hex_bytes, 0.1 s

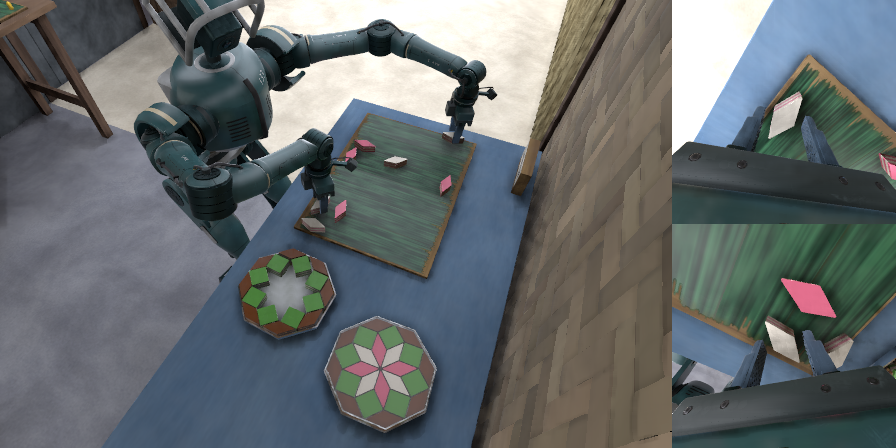R -46 861 721, 0 100 0, 34 0 -94, 49. L 374 861 1001, 0 100 0, -1 0 -100, 49. Base. Camera 902, 0 80 60, 100 0 0

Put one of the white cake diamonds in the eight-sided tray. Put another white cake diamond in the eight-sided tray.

800800800800800800C8A8017FF80B800800800C89800800800
